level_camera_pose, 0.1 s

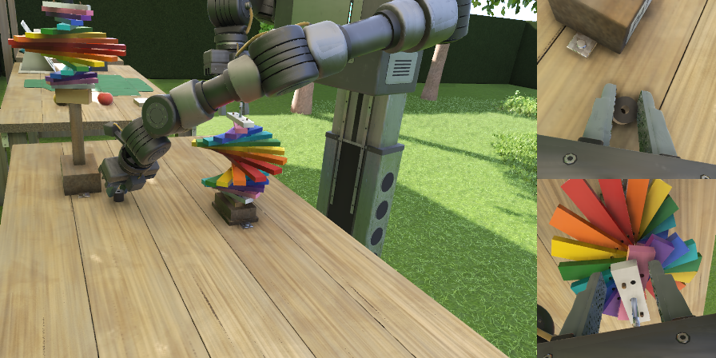R -58 196 910, 11 97 -21, 89 0 46, 42. L -313 403 904, -46 74 48, 72 0 69, 21. Base. Camera 427, 3 36 93, 100 -9 0
R485549477511597479589500546042 L422601476454574548572500569021 B500500500

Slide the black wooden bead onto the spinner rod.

R485548477 L422600476454574548572500569000
